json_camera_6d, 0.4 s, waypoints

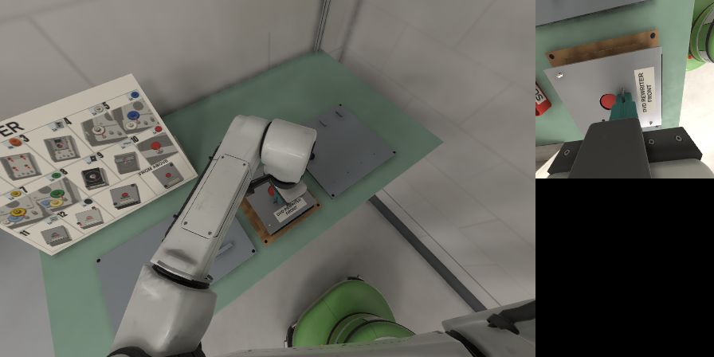R 36 48 513, 0 44 90, 56 74 -36, 3. Base. Head -34 64. Camera 541, 0 -44 -90
{"arm": {"position": [0.036, 0.048, 0.513], "rotation": [0.827, -0.505, 0.248, 0.563, 0.744, -0.361], "gripper": 0.003}, "base": [0.000, 0.000, 0.000], "head": [-0.602, 1.119]}

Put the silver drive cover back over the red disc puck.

{"arm": {"position": [0.037, 0.050, 0.516], "rotation": [0.826, -0.507, 0.247, 0.564, 0.743, -0.360], "gripper": 0.000}, "base": [0.000, 0.000, 0.000], "head": [-0.602, 1.119]}
